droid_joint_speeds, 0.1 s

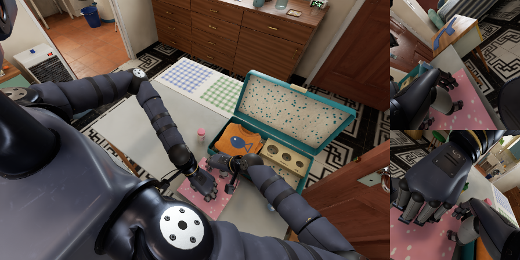R joints 55 63 -89 116 88 -41 -46, 364 -169 53, 0 0 -100, 3 100 0, 36, tips 15 22 124, 21 72 125, 4 72 125, -12 73 121, -27 75 110. L joints 72 1 -115 108 43 -40 35, 257 -164 53, 0 0 -100, 3 100 0, 35, tips 15 -22 124, 21 -72 125, 4 -72 125, -13 -73 122, -27 -74 110. Torso joints 740. Base. Camera 87 -258 765, 47 33 -82, 57 -82 -1

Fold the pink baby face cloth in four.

[-0.01, 0.01, 0.00, -0.01, 0.03, 0.00, -0.03, 0.63, 0.000, 0.000, 0.000, 0.000, 0.000, 0.000, 0.000, 0.000, 0.000, 0.000, 0.000, 0.000, 0.000, 0.000, 0.000, 0.00, -0.02, 0.00, -0.04, 0.03, 0.01, -0.02, 0.63, 0.000, 0.000, 0.000, 0.000, 0.000, 0.000, 0.000, 0.000, 0.000, 0.000, 0.000, 0.000, 0.000, 0.000, 0.000, 0.000, 0.000, 0.000, 0.00]
